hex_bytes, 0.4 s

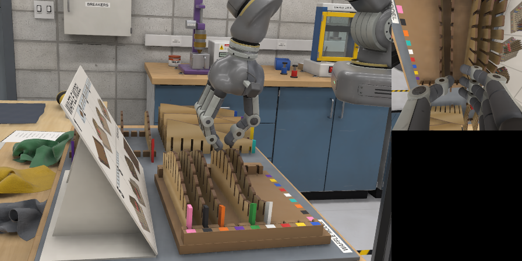R 70 267 935, -15 98 13, -97 -11 -22, 10, tips 0 -18 175, 30 16 178, 0 16 178, -30 16 178. Base. Camera 428, 1 27 96, 100 -5 0

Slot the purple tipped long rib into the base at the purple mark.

46BA8383E7B880B806ECF800800800800800800800800800800800800800800800
